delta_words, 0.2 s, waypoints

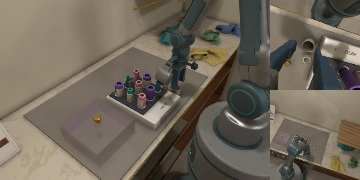R 197 650 798, 0 100 0, -61 0 -80, 56. Camera 727, 1 65 76, 100 -1 0

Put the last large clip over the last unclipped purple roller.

R right 1 down 10
